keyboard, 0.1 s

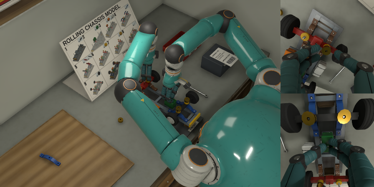R 112 1204 1072, -1 100 0, -62 0 -78, 4, tips 0 -10 145, 12 11 147, -12 10 146. L 20 1184 1184, 0 100 0, 18 0 98, 30, tips 0 24 145, 12 -23 147, -12 -23 146. Base. Camera 1315, -1 74 67, 100 1 0

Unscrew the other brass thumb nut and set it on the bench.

R> z7 L> e12
